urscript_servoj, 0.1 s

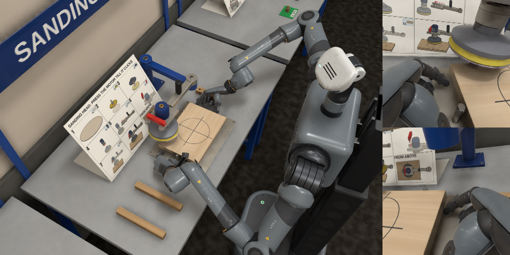R joints 55 87 -76 119 -129 18 -79, 508 -130 870, 8 71 -70, 98 -20 -9, 54, tips 16 -1 124, 28 94 125, 6 44 73, -13 41 65. L joints 6 39 -10 118 60 -62 42, 546 159 870, -10 -69 -72, -99 5 9, 56, tips 17 3 124, 28 -96 125, 6 -43 74, -13 -41 67. Torso joints 604. Base. Camera 193 858 2119, 22 -56 -80, -93 -37 1
servoj([0.9621, 1.5118, -1.3194, 2.0780, -2.2567, 0.3152, -1.3738]) # right
rq_move(113) # right
set_thumb([0.016, -0.001, 0.124]) # right
set_index([0.028, 0.094, 0.125]) # right
set_middle([0.006, 0.044, 0.073]) # right
set_ring([-0.013, 0.041, 0.065]) # right
servoj([0.1019, 0.6786, -0.1826, 2.0614, 1.0441, -1.0808, 0.7279]) # left
rq_move(105) # left
set_thumb([0.017, 0.003, 0.124]) # left
set_index([0.028, -0.096, 0.125]) # left
set_middle([0.006, -0.043, 0.074]) # left
set_ring([-0.013, -0.041, 0.067]) # left
set_torso([0.604])
set_base([0.000, 0.000, 0.0000])

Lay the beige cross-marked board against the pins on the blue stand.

servoj([1.0014, 1.6049, -1.3773, 2.1116, -2.1538, 0.2561, -1.4628]) # right
rq_move(109) # right
set_thumb([0.017, -0.003, 0.124]) # right
set_middle([0.006, 0.044, 0.074]) # right
set_ring([-0.013, 0.041, 0.066]) # right
servoj([0.0866, 0.7109, -0.1288, 2.0819, 1.0995, -1.1063, 0.7139]) # left
set_thumb([0.016, 0.003, 0.124]) # left
set_index([0.028, -0.095, 0.125]) # left
set_middle([0.006, -0.043, 0.075]) # left
set_base([0.000, 0.000, -0.0001])
